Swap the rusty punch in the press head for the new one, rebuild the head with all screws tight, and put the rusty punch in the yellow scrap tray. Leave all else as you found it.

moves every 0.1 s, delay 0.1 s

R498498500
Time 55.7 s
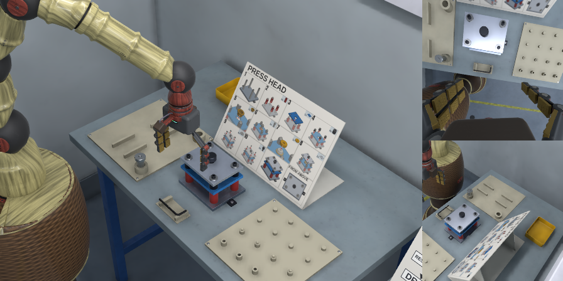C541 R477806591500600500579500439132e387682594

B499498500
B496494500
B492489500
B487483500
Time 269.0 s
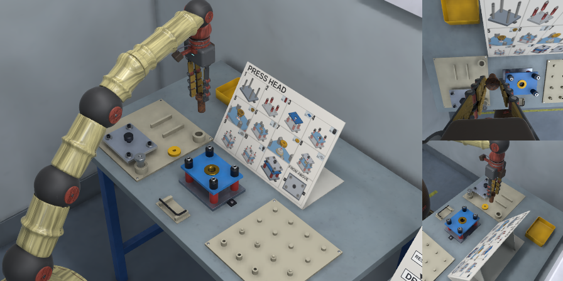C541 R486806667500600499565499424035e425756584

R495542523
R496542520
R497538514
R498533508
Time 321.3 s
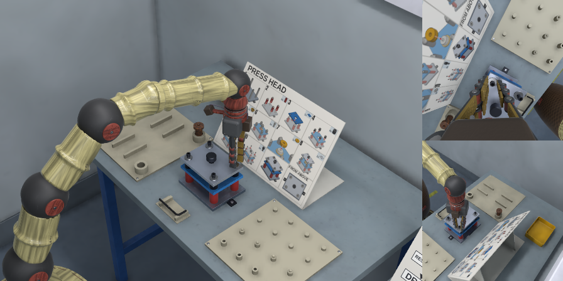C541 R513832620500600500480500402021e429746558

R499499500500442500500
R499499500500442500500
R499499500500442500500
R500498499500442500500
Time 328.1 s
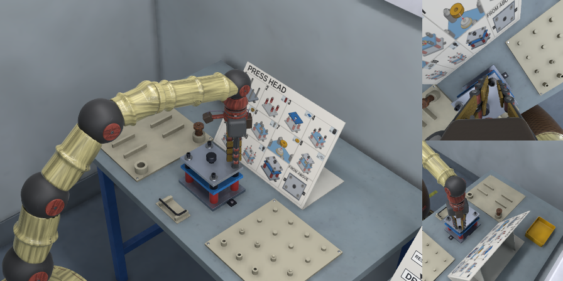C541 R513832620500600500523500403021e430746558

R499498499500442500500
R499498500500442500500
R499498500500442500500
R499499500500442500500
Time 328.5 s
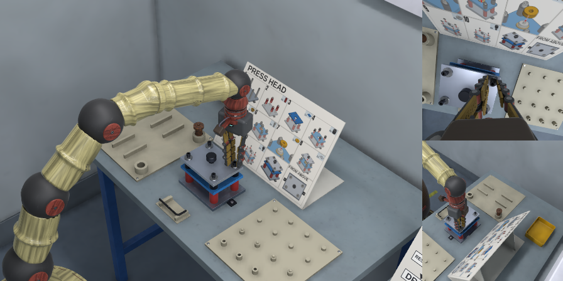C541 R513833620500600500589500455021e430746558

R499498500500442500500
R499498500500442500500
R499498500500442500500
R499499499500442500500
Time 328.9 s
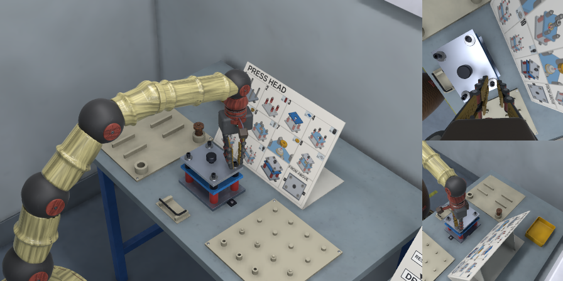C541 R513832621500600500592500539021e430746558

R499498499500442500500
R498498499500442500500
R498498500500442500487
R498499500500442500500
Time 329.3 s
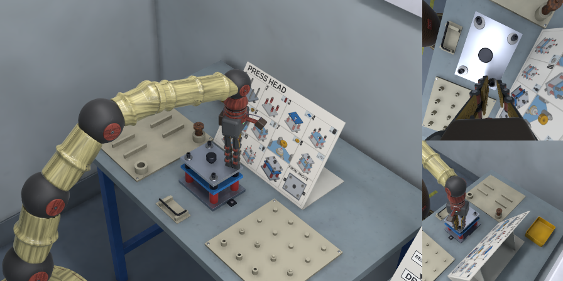C541 R513833621500600500529500596021e430746558

R499498500500446500500
R499498499500466500500
R499498499500487500500
hold
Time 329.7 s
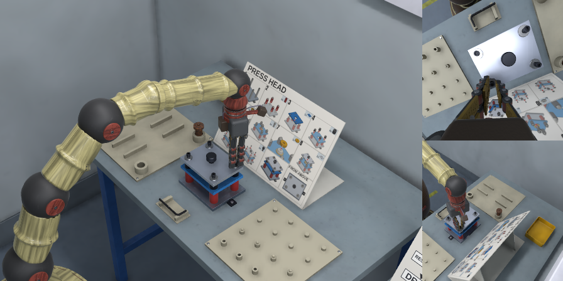C541 R513833621500600500467501594012e430746558

hold
hold
R499498500501501500496
hold
R499498500500500500500
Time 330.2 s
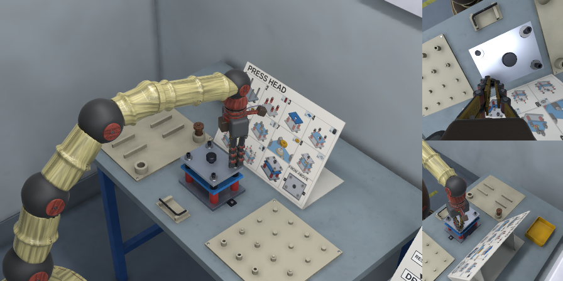C541 R513833621500600500467500594011e430746558

hold
R499498500500500500504
R499498500500504500500
R499498500500524500500
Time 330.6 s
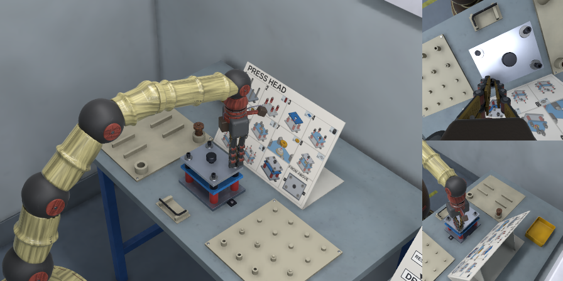C541 R513833621500600500467500594010e430746558

R499498499500546499500
R499498499500556499500
R499498499500557499500
R499498499500558500500
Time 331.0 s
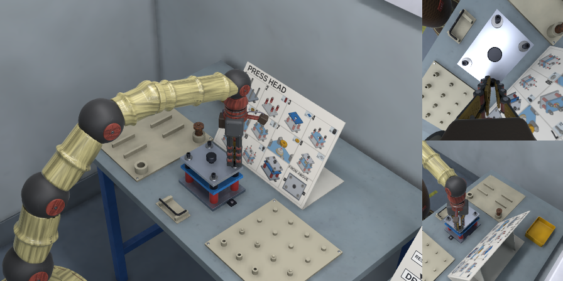C541 R513833621500600500523500597010e430746558

R499498499500558500500
R498498499500558500500
R498498499500558500500
R498498499500558500500
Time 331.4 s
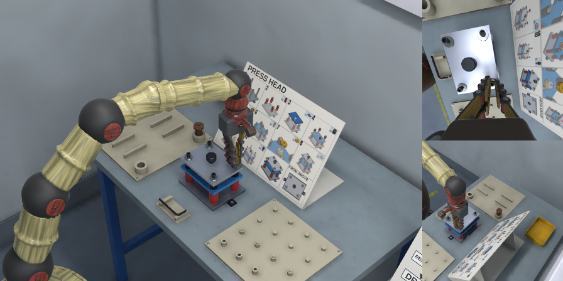C541 R513833621500600500589500545010e430746558

R498498499500558500500
R498498499500558500500
R498498499500557500500
R498498499500557500500
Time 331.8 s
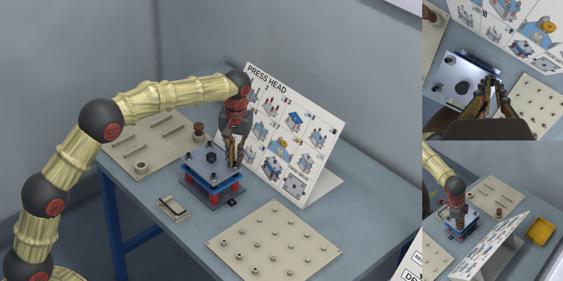C541 R513833620500600500592500461010e430746558

R498498500500558500500
R498498500500558500500
R498498500500558500500
R498498500500558500500
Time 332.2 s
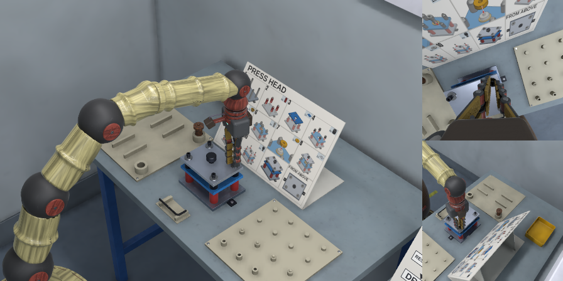C541 R513833620500600500530500405010e429746558

R498498500500558500500
R498498500500558500500
R498498500500558500500
R498498500500558499500
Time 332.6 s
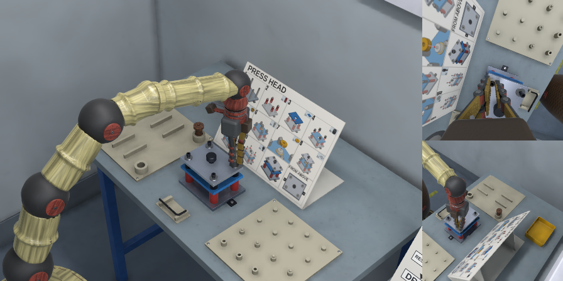C541 R513833620500600500446500416010e430746558

R499498500500558499500
R499498500500558500500
R499499500501558500500
R499499500500558499500
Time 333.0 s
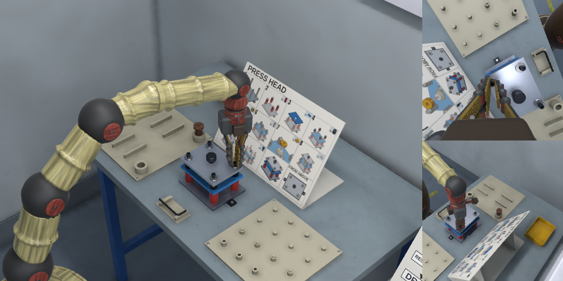C541 R513833621500600500401500487010e430746558

R499499500500554499511
R499499499500535500500
R499498499500514500500
hold
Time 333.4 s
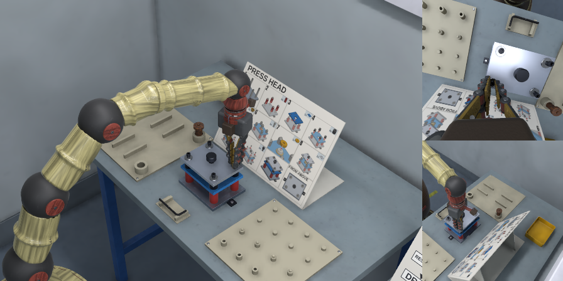C541 R513833621500600500417500556011e430746558

hold
hold
hold
hold
R498499499500476500500
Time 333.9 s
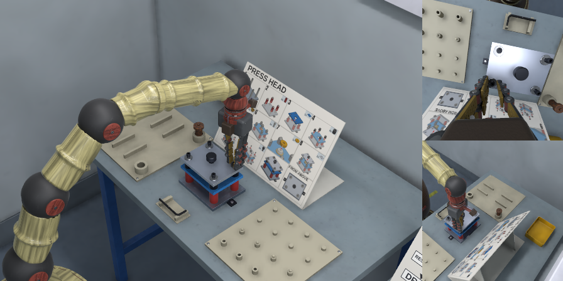C541 R513833621500600500419500558021e430746558

R498499499500452500500
R499498499501442500500
R499498499501442500500
R499499499500442500500
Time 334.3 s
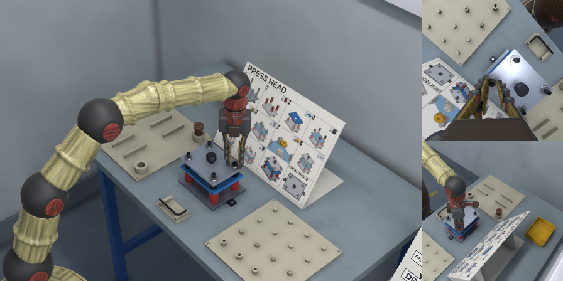C541 R513833620500600500400500494021e429746558

R499499499500442500500
R499498500500442500500
R499498499500442500500
R499498499500442500500
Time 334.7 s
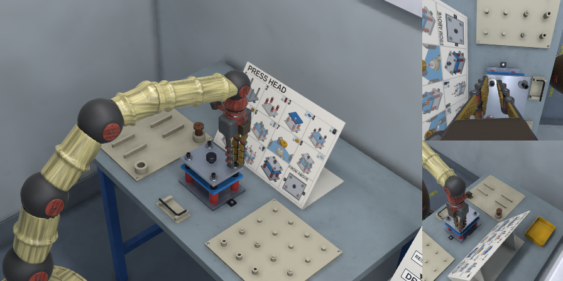C541 R513833620500600500440500420021e429746558

R500498499500442500500
R500498499500442500500
R500499500500442500500
R499499500500442500500
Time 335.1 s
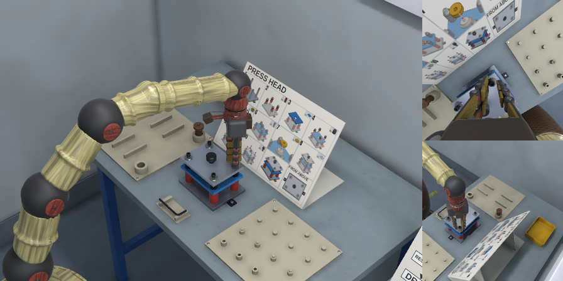C541 R513833620500600500523500403021e430746558

R499498500500441500500
R499498499500441500500
R499498499500442500500
R499498500500442500500
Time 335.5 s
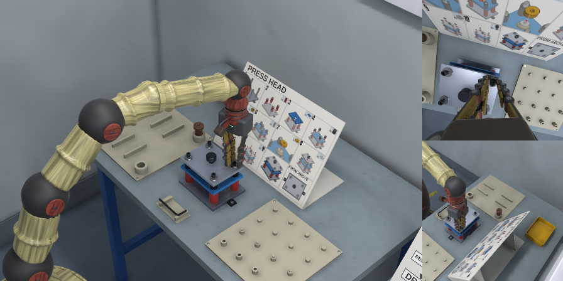C541 R513833620500600500590500455021e430746558

R499498500500442500500
R499499500500442500500
R499498500500442500500
R498498500501442500500
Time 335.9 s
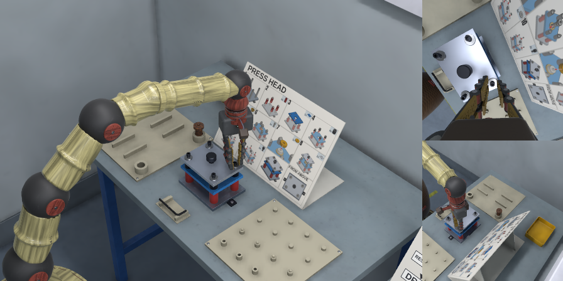C541 R513833621500600500592500540021e430746558

R498498499501442500500
R499498499500442500500
R499498500500442499487
R498499500500442500500
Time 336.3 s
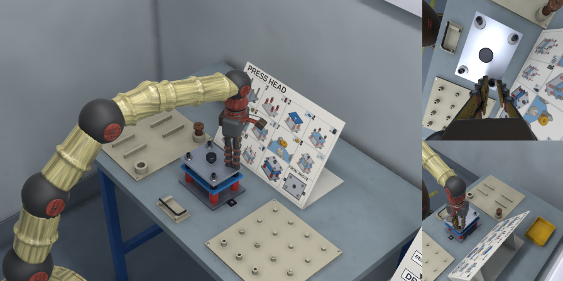C541 R513833621500600500528500596021e430746558

R498498499500446500500
R499498499500466500500
hold
hold
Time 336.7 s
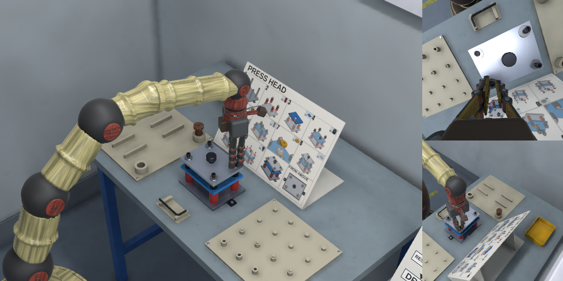C541 R513833620500600500467500594012e430746558

R499499500501500500495
hold
hold
R499499499500524500500
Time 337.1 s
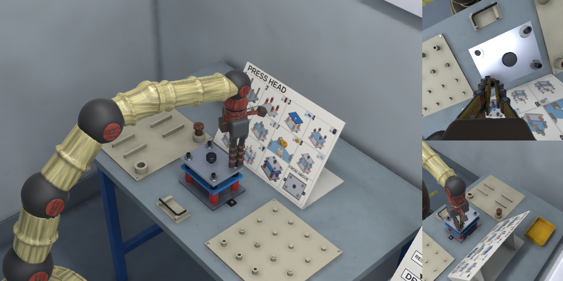C541 R513833621500600501466499594009e430746558

R499499499500548500500
R499499499500558500500
R499499499499558500500
R499499499500558500500
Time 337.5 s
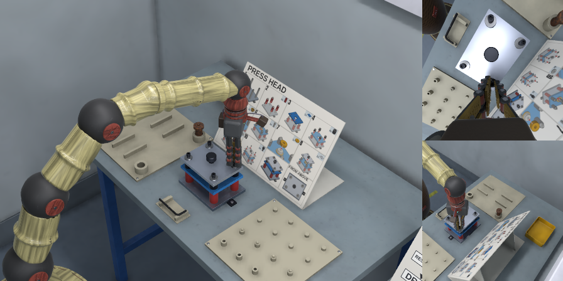C541 R513833621500600501533499594009e430746558

R499499499500558500500
R499499499500558500500
R498499499500558500500
R498499499500558500500
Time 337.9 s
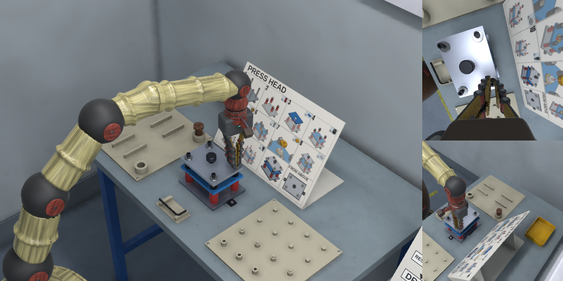C541 R513833621500600500593499536009e430746558

R498499499500558500500
R498499499500558500500
R498499499500558500500
R498499499500558500500
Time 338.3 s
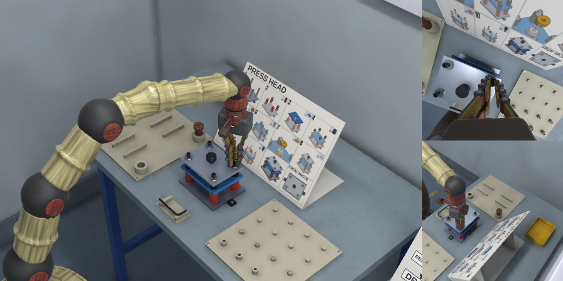C541 R513833620501600500587500451009e429746558

R498499499500558500500
R498499499500558500500
R498499499500558500500
R498499500500558500500
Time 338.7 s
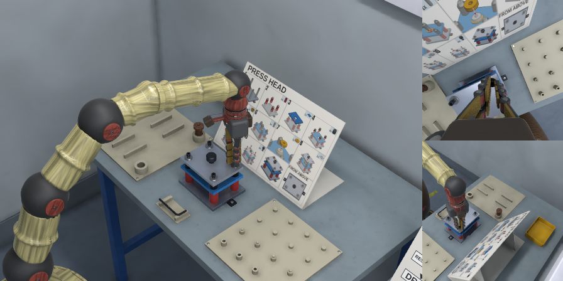C541 R513833620500600500519500402009e429746558

R498499500500558500500
R498499500500557500500
R498499500500557500500
R498499500500558500500
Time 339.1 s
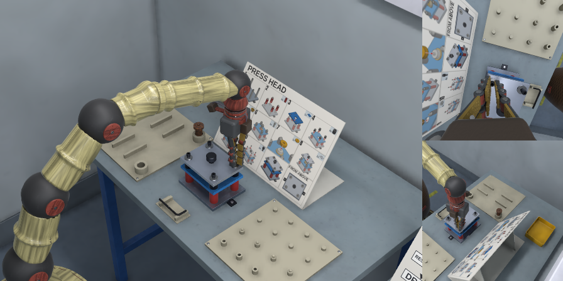C541 R513833620500600500438500422009e430746558

R498499500500558500500
R498499500500558499500
R498499500500558499500
R499499500500558500500
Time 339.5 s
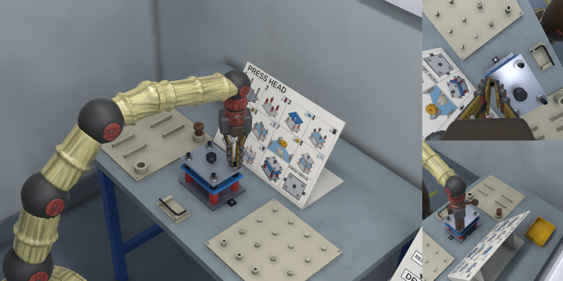C541 R513833620500600500400500497009e429746558

R499499500500554500512
R499499500500535500500
R499499499500514500500
hold
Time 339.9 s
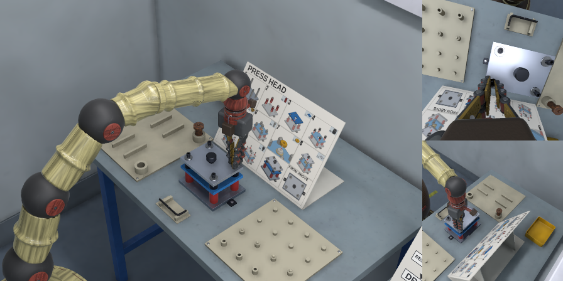C541 R513833621500600500418500558011e430746558

hold
R499497500
hold
hold
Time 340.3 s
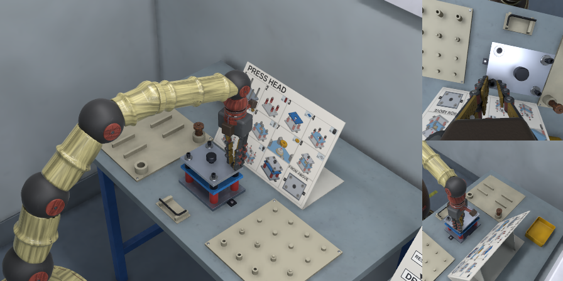C541 R513833621500600500419500558021e430746558

hold
R499498499500476500500
R498498499501452500500
R498498499501443500500
R499498498500442500500
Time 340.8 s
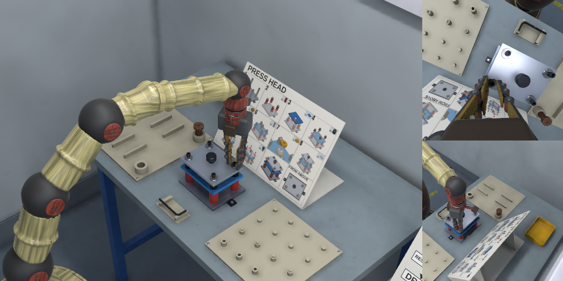C541 R513833621500600500404500527021e430746558

R500499499500442500500
R499499499500442500500
R499498499500442500500
R499498499500442500500
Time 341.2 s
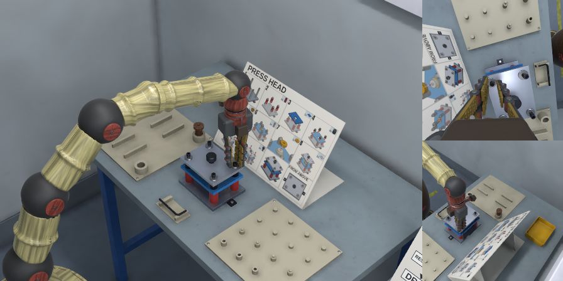C541 R513833620500600500417500443021e430746558

R499498499500442500500
R499499499500442500500
R500498500500442500500
R500498500500442500500
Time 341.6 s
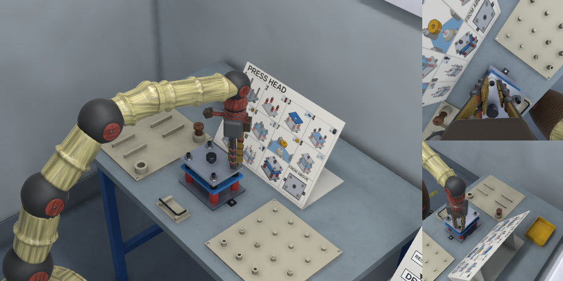C541 R513833620500600500490500400021e429746558

R499498500500442500500
R499499499500442500500
R499499499500442500500
R499498500500442500500
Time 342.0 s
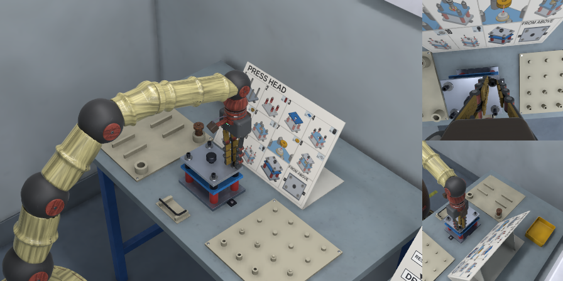C541 R513833620500600500570500429021e430746558

R499498500500442500500
R499498500500442500500
R499499500500442500500
R499498500500442500500
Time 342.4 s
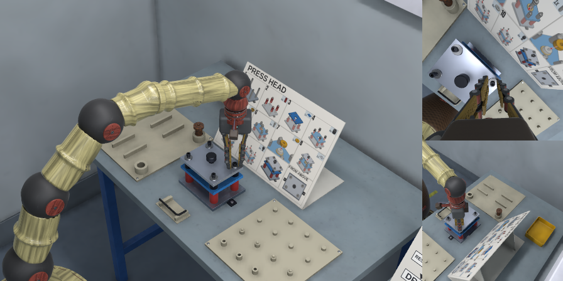C541 R513833620500600500600500508021e430746558

R499498500500442500500
R499498499500442500500
R498498499500442500500
R498498499500442500479
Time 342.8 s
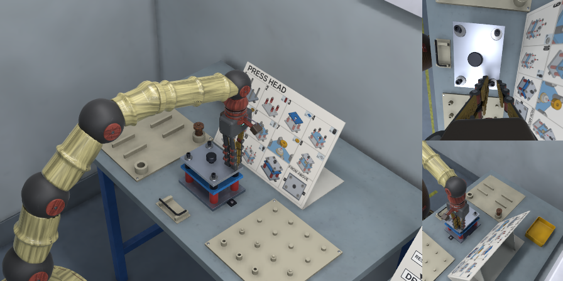C541 R513833621500600500558500581021e430746558

R498498500500442500500
R499499500501446500500
R499499500501466500500
R499498499500488500500
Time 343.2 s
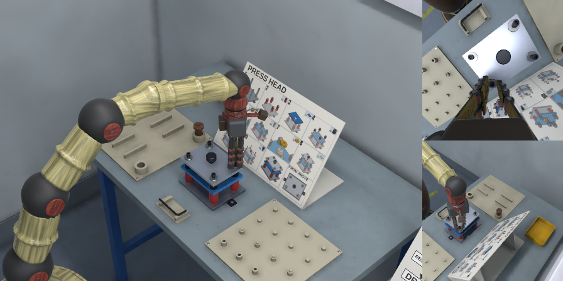C541 R513833621500600500477500597021e430746558

hold
hold
hold
hold
